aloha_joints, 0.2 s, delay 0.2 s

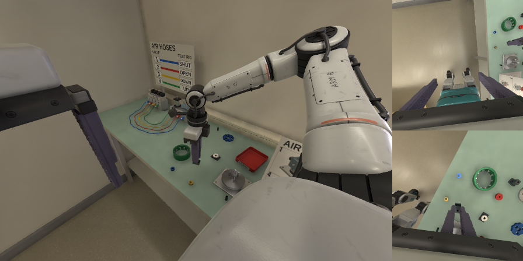R joints -35 118 18 110 -73 64 8, 401 -396 108, 0 0 -100, 35 -94 0, 16. L joints 124 9 -80 95 -54 100 -87, 304 -25 364, 0 0 -100, 0 -100 0, 128. Torso joints 404. Base. Head -50 35. Camera 127 -68 540, 53 -63 -57, -77 -64 0
[2.171, 0.153, -1.388, 1.661, -0.944, 1.753, -1.517, 1.00, -0.606, 2.063, 0.307, 1.917, -1.279, 1.114, 0.142, 0.12, 0.404, 0.000, 0.000, 0.000, -0.872, 0.611]

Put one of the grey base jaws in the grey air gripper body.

[2.171, 0.153, -1.389, 1.664, -0.944, 1.751, -1.515, 1.00, -0.562, 2.054, 0.303, 1.928, -1.270, 1.151, 0.142, 0.07, 0.404, 0.000, 0.000, 0.000, -0.871, 0.612]
